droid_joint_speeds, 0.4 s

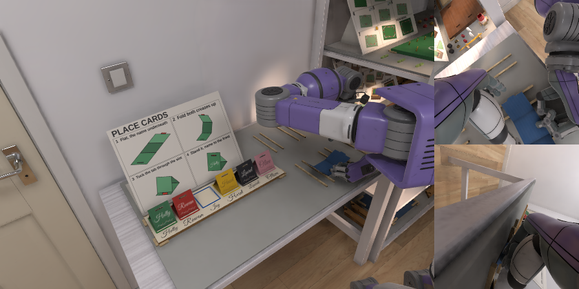R joints 61 27 -84 114 11 -22 -54, 359 159 820, 76 54 -36, -60 80 -8, 0, tips 22 44 81, 17 47 124, 6 44 74, -10 40 66. L joints 109 47 -88 119 82 -80 9, 405 124 918, -20 41 -89, -40 80 45, 96, tips 15 12 123, 21 -106 124, 4 -106 125, -13 -107 122. Torso joints 413. Base. Camera -381 595 1531, 81 -4 -58, -11 -99 -9

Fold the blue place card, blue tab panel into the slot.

[0.00, 0.00, 0.00, 0.00, 0.00, 0.00, 0.00, 1.00, 0.000, 0.000, 0.000, 0.000, 0.000, 0.000, 0.000, 0.000, 0.000, 0.000, 0.000, 0.000, -0.04, -0.04, -0.03, -0.05, -0.04, 0.01, 0.00, 0.01, 0.000, -0.006, 0.001, 0.000, 0.004, 0.000, 0.000, 0.006, 0.000, 0.000, 0.007, 0.000, 0.000, 0.000, 0.000, 0.000]
